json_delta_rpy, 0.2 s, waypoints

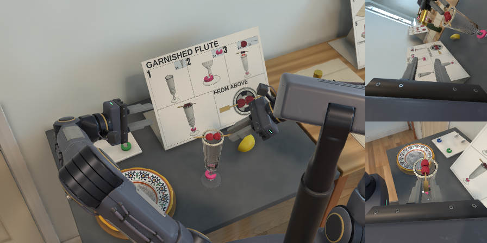R 396 13 208, 8 81 -58, 100 -9 0, 17. L 453 240 270, 37 -90 -23, -33 11 -94, 36. Base. Camera -421 273 1150, 68 -10 -72, -17 -99 -2

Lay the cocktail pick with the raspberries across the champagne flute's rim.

{"right": {"position": {"x": 0.3, "y": 0.2, "z": 0.3}, "rotation": {"roll": 0.0, "pitch": -0.1, "yaw": 0.0}, "grip": 0.31}, "left": {"position": {"x": -0.2, "y": -0.1, "z": 0.1}, "rotation": {"roll": 0.1, "pitch": 0.0, "yaw": -0.1}}}
